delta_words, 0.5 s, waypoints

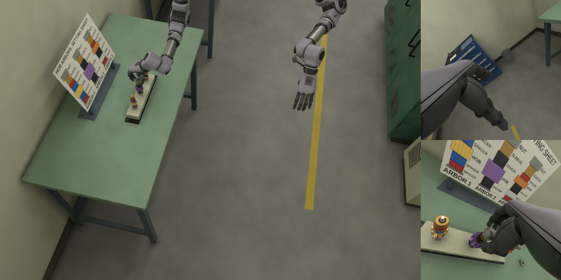R -339 1516 1227, 0 100 0, -89 0 46, 38, tips 15 20 125, 23 73 125, 5 73 126, -11 40 62, -27 38 56. L 462 1372 1023, 0 100 0, 23 0 97, 96, tips 15 12 123, 26 -105 124, 5 -106 125, -16 -106 122, -40 -102 103. Base. Camera 1677, 3 87 50, 100 -3 0

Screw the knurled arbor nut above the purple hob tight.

R right 0 ccw 66 open 1t500501500i500500500m500500500r500500503l500500502 L right 0 B500500500
